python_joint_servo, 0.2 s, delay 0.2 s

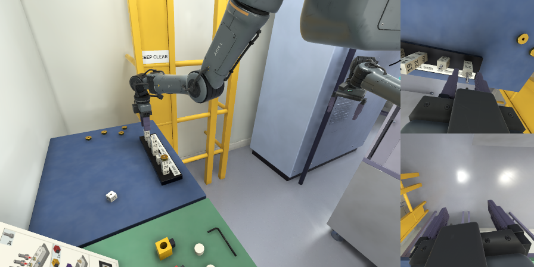R joints -20 8 5 125 32 -108 27, 300 -341 197, 0 0 -100, -87 -50 0, 94. L joints 23 12 32 59 29 -84 46, 462 556 97, 0 0 -100, 95 32 0, 41. Torso joints 668. Base. Camera -393 458 538, 85 -17 -50, -18 -98 3
right.servo_j([-0.343, 0.146, 0.090, 2.180, 0.559, -1.893, 0.476])
right.gripper.move(0.094)
left.servo_j([0.404, 0.209, 0.565, 1.036, 0.502, -1.472, 0.798])
left.gripper.move(0.041)
torso.move(0.668)
base.move(0.000, 0.000, 0.000)

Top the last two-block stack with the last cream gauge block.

right.servo_j([-0.344, 0.146, 0.090, 2.181, 0.559, -1.893, 0.476])
left.servo_j([0.264, 0.232, 0.542, 1.313, 0.610, -1.675, 0.808])
